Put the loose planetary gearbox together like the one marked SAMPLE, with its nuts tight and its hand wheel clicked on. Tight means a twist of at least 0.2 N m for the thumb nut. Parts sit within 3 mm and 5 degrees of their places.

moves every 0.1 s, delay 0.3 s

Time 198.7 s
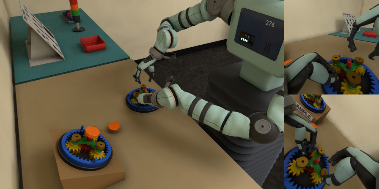C537 R503632456500600500404500471035t512516604i518563605m503564605e536600537 L503645437500573568600500500000t513470605i513451605m505464562e587612363

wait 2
L502499499
L502501499
L502502500
L502503500
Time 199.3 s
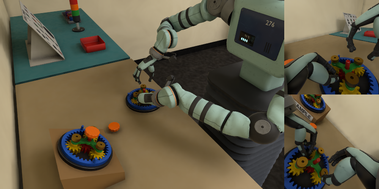C537 R503632456500600500404500471035t512516604i518563605m503564605e536600536 L503645437500573568600499501000t513470605i513452606m505464562e587612363

L502504499
L502504499
L501504500
L501504500
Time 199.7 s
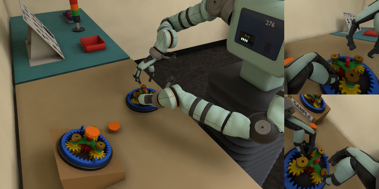C537 R503632456500600500404500471035t512516604i518563605m503564605e536600537 L504647438500573568600499501000t513470605i513452606m505464562e588613363

L501504500
L502504500
L502503500
L501498500
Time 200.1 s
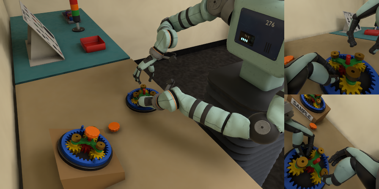C537 R503632456500600500404500471035t512516604i518563605m503564605e536600537 L504649437500573568600499501000t513470605i513452606m505464562e588613364

hold
L501498500
hold
hold
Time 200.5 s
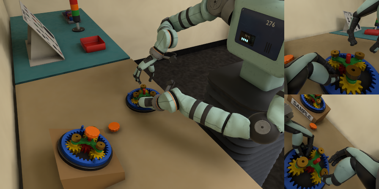C537 R503632456500600500404500471035t512516604i518563605m503564605e536600537 L504650437500573568600499501000t513469604i513452606m505464562e588614364

Lt499500500
hold
L501502500
L501505500
L502506499t498500500
L502507500
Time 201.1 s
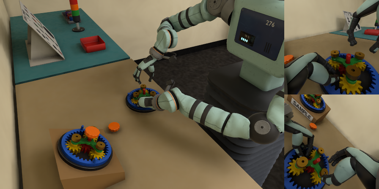C537 R503632456500600500404500471035t512516604i518563605m503564605e536600536 L504650437500573568600499501000t513470604i513452606m505464562e588614364

L501508500m500499500
Lt496501500
L502508500i499499499
hold
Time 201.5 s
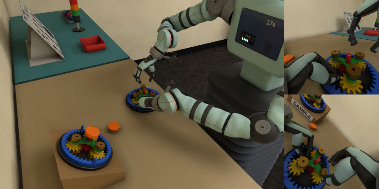C537 R503632456500600500404500471035t512516604i518563605m503564605e536600536 L504650437499573569600500501000t514469604i514452606m505464562e588614364

Lt495501500
L501508500i499500500
R500499500500499500500 Lt497494498i500505498
R500499500500495500500 L501509500t499486495i502513495m500500497
R500498500500489501500 Lt501478490i504520491
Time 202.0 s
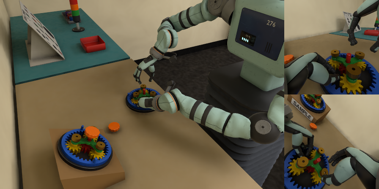C537 R503632456500600500404500471035t512516604i518563605m503564605e536600536 L504650437499573569600501501000t515469604i514452605m505463562e588614364

R499499500499475501500
R499500501499461501500 L502508501t500484492i503514493m501500497
R500499502499452501500 Lt500486494i503512494
R500498503498447501500 L502509501t499488495i502510495
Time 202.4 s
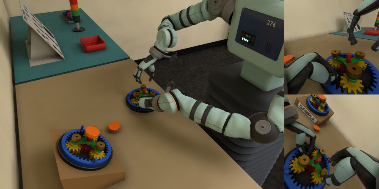C537 R503632456499600500412499452035t513516604i518563605m503564605e537596541 L503651437498573568600501501000t516464603i514457603m505463560e588614365

R498498502496447501500e495472508 Lt499490496i502508497m501500497
R495498502496449500500 Lt498493497i501505498
R495498502496449499500 Lt498494498
R497497501496447499500 Lt498496499i500504499m501500498
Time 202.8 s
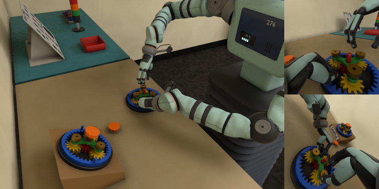C537 R503632457498600497470497405035t513515604i518563605m503564605e536582548 L503651437498574568600502501000t516464603i514457603m505462559e588614365

R498498500497445498500 Lm500500498
R498498499497445497500 Lt498497499m500500498
R499498499498447497500 Lt498498499i500501499m500500498
R499500499499451498500 Lt497499499i499500500
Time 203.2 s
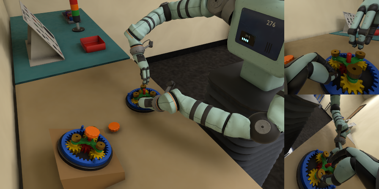C537 R502632458503600492548492413035t513515604i518563605m503564605e528584539 L503651437498573568600501501000t516464603i515457603m505461556e588614365

R500506499500461499500 Lt497500500i499498501m501501499
R500512500501472499500 Lt497497499i500502500
R501512500501484499500 Lt498492497i501505498m501501499
R501510500500493500500
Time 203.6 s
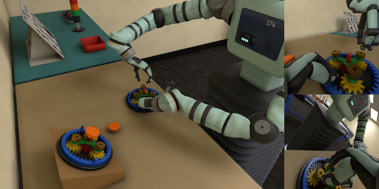C537 R502633457511599494593487465035t513515604i518563605m503564605e518585521 L503651437499573568600501501000t516465603i514457603m505461555e588614365

R501511500 Lt498493497m500500498
R500511500 Lt498494498i501504499
R500507501501500500500 Lt498494498
Lt498493498i501505498
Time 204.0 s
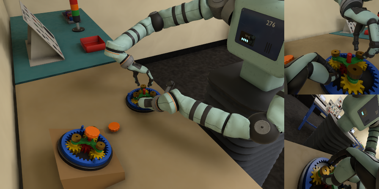C537 R502639457513599496597486480035t513515604i518563605m503564605e517588516 L503651437499573568600501501000t516464603i515458603m505462555e588614365

Lt497494498i500504498m501501498
Lt497496498i500502499
Lt497497499i500501500
Lt497498499i499500500
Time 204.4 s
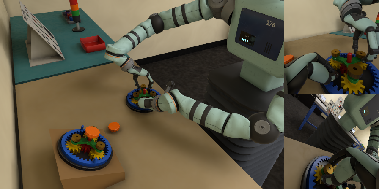C537 R502641458513599497597487480035t513515604i518563605m503564605e518589515 L503651437499573568600501501000t517464603i515458603m505461554e588614365

R499499499 Lt497496499i500501500
L503509500
R499499500 Li500502499
hold
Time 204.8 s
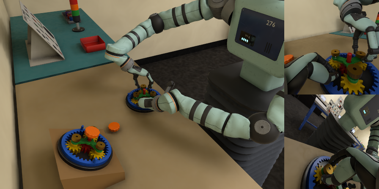C537 R502641458513599497597487480035t513515604i518563605m503564605e518589516 L503651437499573568600501501000t517464603i515458603m505462553e588614365

Lt497498499i499500500
Lm500500501
R501498500500500502500
R503497501501501506500 Lt497496499i500502500
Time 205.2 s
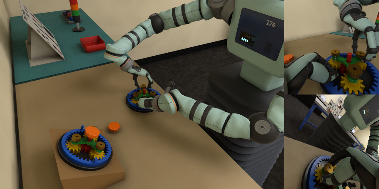C537 R502641458513599497597487480035t513515604i518563605m503564605e517589515 L503651437499573569600501501000t517464603i515458603m505462553e588614365

R503496501502501509500 Lt497493498i500504499
R502497500502501509500 Lt497492497i501505498m500499500
R501499499501502506500t500506500i500495500m500495500 Lt497493497i501504499
R500500499501501503500t500511500i500489500m500489500 Lt497495498i500502500
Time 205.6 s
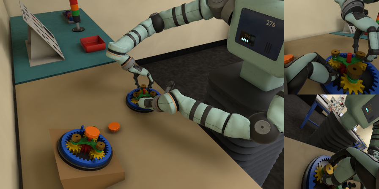C537 R502640458505600498598495479035t513515604i518563605m503564605e518588518 L504651437499573569600501501000t517465603i514458603m505463553e588614365

Rt500511500i500489500m500488500 Lt497496499i500501500
Rt501506498i500497499m500499499 Lt496497499i499500500
R501499500t501515495i499494497m500500498 Lt496498499i499499500m500500501
Rt502524490i499487494m500497497 Lt496499499i499498501m500501502
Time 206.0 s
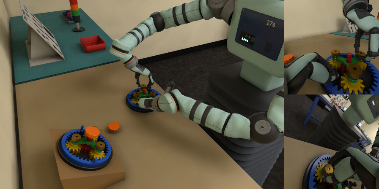C537 R502640458499600500597501477023t513521605i518556605m503556605e519588519 L504651437499573569600501501000t517465603i515458603m505462553e588614365

R501499499500506500500t503525490i499486495m500495498
R501498499500518500500t502524491i499485495m500493498 Lt497495498i500502500
R501498499499530500500 Lt497491497i501506498
R500498499499538500500i499485495m501493498 Lt497490496i501507497m500499499
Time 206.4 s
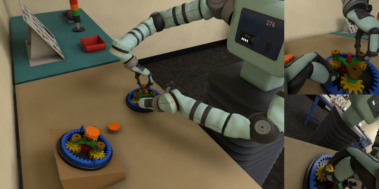C537 R502640458499600500597501474012t514528602i518552604m503554603e519588520 L504651437499573569600501501000t517466603i514458603m505463554e588614365

R500498498499537500500t505522491 Lt497492497i501506497
R499499498499531500500t507523490i499485494m501491497 Lt497494498i500504498
R500499499500487500500 L500499499500500500500
Rt508524490i499484494m500490497 Lm500500499
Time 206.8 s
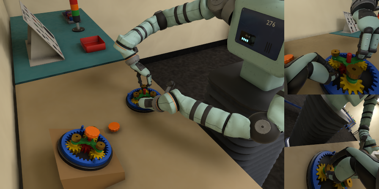C537 R502640459499600500572501431011t508529603i517551604m503554604e525590531 L504651437499573568600501501000t516463602i515459603m505462554e588614364

Li501505498
hold
L502500501
R501499501t505521492i499486495 L502502501t498497499i500503499
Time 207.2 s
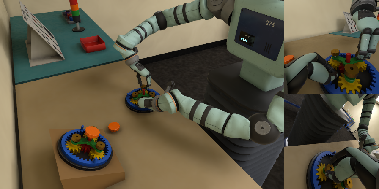C537 R502640458499600500579501439011t510529603i518552605m503554605e524589529 L503651437498573568600501501000t515463603i514457603m505462553e588614364

Rt505516494i500489496m501493497 L501505500t498499500i500501500
Ri500489496 L501506500t498500500m500500501
Rt504516494i500490496 L502508500t498501500i500499500m500501502
Rt505520493i499488496 L502508500500500499500t498501500m500501503
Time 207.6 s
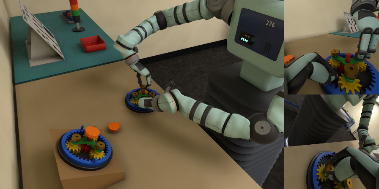C537 R502640458499600500579501439014t509527603i517552605m503555605e524589529 L503651437498573568600501501000t515464603i514456604m505462553e588614364

Rt505525490i498485494m501490496 L501509500t497502501i499498501m500501504
Rt506528488i498483493m501488495 Lt498498500i500501500
Rm501488496 Lt498494498i501505498m500499502
Rt506525489 Lm500499499
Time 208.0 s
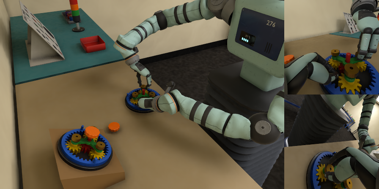C537 R502640458498600500579501439017t509525604i519553605m503556606e524589529 L503651437498572569600502501000t516465603i514456604m505464554e588614365

Rt505523491i499487495 Lt497498499i500502499
Rt505521492i499488495m501490496 Lt497499499i499500500m501499499
Rt502511497i499494498m501495498 Lt497500500m501499500
Rt500501500i500499500m500499500 Lt497498499i500501500
R500499500t500500499i499500500m500500499 Lt498494498i501504499
R500498500t500500499i500500499m500501499 Lt498493498i501505499m500499500
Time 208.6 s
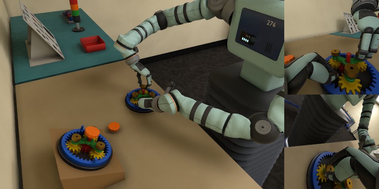C537 R502640458499600500579501439017t509526604i519553605m503557606e524589529 L503651437498573569600502501000t516465603i514457603m505463554e588614365

R499496500t501500499i500501499 Lm500499499
R499492499 Lt497495498i500504498
R500491499t502494500i500506500m500505500 Lt497498499i499501499
R500493500t503491501i499509501m501508500 Lt497500500i499499500m501500501
Rt503493501i499507501m501505500 Lt497501500i500498501m501500502
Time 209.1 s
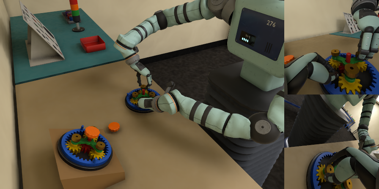C537 R502639458499600500579501439021t508523604i519555605m503559605e523588529 L503651437498573569600502501000t516464603i515458604m505462553e588614365

R501498500m500501500 Lt497498499i500500501
Li500501500
Rm500499500 Lm500500501
Rt501500500 Lt497498500
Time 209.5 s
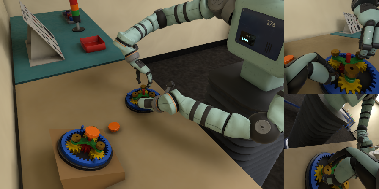C537 R502637458498600500579502439035t511516604i518563606m504565605e523587529 L503651437498573569600502501000t516466603i514457603m505463553e588614365

R499502499500493500500 Lt497499500i500499501m500500502
R499508499500482499500 Lt497498499i499500500
R499508499500475499500 L502509500i500499500
R499503498501473500500 Lt497500500i499498501
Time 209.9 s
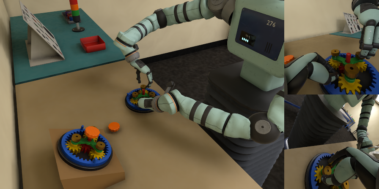C537 R502637459498600500580501440035t512515604i518563606m503564605e523587529 L503651437498573569600502501000t516466603i514457604m505463554e588614365

R499500499501479501500t500505500i500494500m500494500 Lt497499500i500499501m500500503
R500500500500490500500t500511500i500488500m500489500 Lt497495499i500503499m500499502
Rt500507500i500493500m500493500 Lm500499500
Rt501508498i500495498m500498499 Lt497497499i500501499
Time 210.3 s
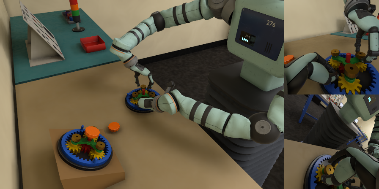C537 R502640458499600500597501475033t513516604i518562606m503562605e519588520 L503651437498573569600502501000t516466603i515457604m505464555e588614365

Rt501517495i499490496m500496498 Lt497500500i500499501
Rt503526490i499484494m500492496 Lt497501500m500500501
R501499499500507500500t502525490i499484494m500491496 Lt497502500i499498501m501500502
R501499498500518500500t502525490m501490497 Li499497501m501500503
R501499498500529500500 Lt497502500i499496501m500500504
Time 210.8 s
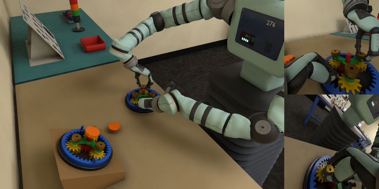C537 R502640458499600500597500478019t513524604i518554605m503556605e519588519 L503651437498572569600502501000t516465603i515457604m505463555e588614365

R500499498500538500500
R499499497500538500500t506526490m500489496 Lt497498500i500499500m500499503
R500498497499531500500t503521491i500488496m500490497 Lt497494499i500504499m500499500
R500497497499521500500t499506498i500499500m500497499 Lt498490497i501509497m500500498
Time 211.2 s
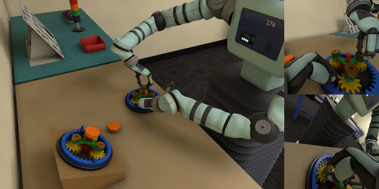C537 R502640459499600500589501454017t510525604i518551604m504556605e521589525 L503651437498573569600502501000t516467603i514457604m505464556e588614364

Rt498488504i500505502m500505502
R499497500500502500500t498486504i500506501m500506501 Lt498496498i501505498m500500497
Rt498486504i500507501m500507501 Lt497499499i500502499
R499499500500489500500t498488502i500506500m500506500 Lt497501500i500499500
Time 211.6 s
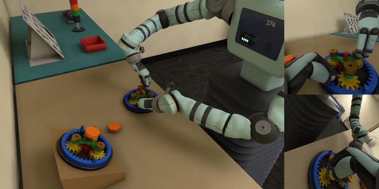C537 R502640458499600501558501419000t515541599i518546603m504550604e527589534 L503651437498572569600502501000t516463603i515457604m505463557e588614364

R500500500500470500500t498490501i500506500m500505500 Lt496502501i499498501
R501500499500457500500t499489501i500509501m500507500 Lm501500501
R500499499500452500500t499490501i500508501m500505500 Lt497499500i500501500
R499499499500462500500t497502501i500499501m499495500 Lt497500500i499500500
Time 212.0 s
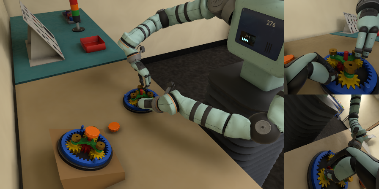C537 R502640458499600501568501426017t514526603i518553604m504558605e524589530 L503651437498573569600502501000t517464603i515457603m505463555e588614364

R499499499501482500500t497500500i500492500m499489500 Lt497501500i500498500
R500499499501495500500t495501500i500495500m500494500 Lt496502501i499498501m500500501
Rt496509498i500497499m500500499 Li499497501m500500502
Rt497520495i500493497m500499498 Lt497499500i500501500
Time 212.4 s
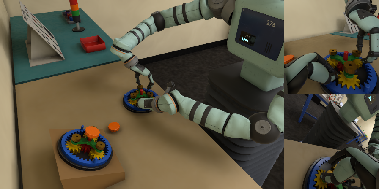C537 R502640458499600500597501475026t518520604i518558605m503559605e519588520 L503651437498572569600502501000t516464603i514457604m506463555e588614364

Rt499528490i499487495m500495497 Lt497498499i500502499m500499500
R501499498500506500500t499528489i499488495 Lt497499499i499500500
R502498498500518500500t498522491i500493498 Lt496501500i499498501
R502498498499529500500t498518491 Lt497500500i500499501
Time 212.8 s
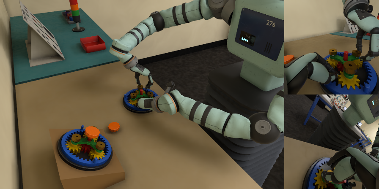C537 R502640458499600500597501477015t517525604i518550603m503555604e518588519 L503651437498573569600502501000t517465603i515457603m506464557e588614364

R501499499499537500500t497513494i500494498m500495499 Lt497496499i500502500
R500499499500537500500t497508497i500492498m500495500 Lm500500499
R499499500500531500500t497509496i499491496 Lm500500498
R498499501499521500500t498505498i500493497m500496499 Lt497499500i500499500
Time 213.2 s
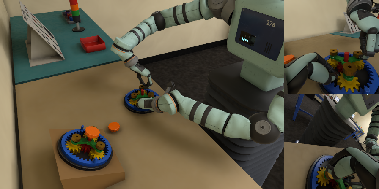C537 R502640458499600500585501447000t519541599i517547603m503552602e523589528 L503651437498573569600502501000t517465603i515458603m505463556e588614364

Rt497492503i500502500m500502500 Lt497501500i500498500m500500499
R499498500500502500500t498476507i500513502m500510501 L502509501i499497501m500500501
R500498499t499471507i500517503m500513502 Lt496503501m500501503
R500499500500489500500t498473505 L502509501t496500500i499500500
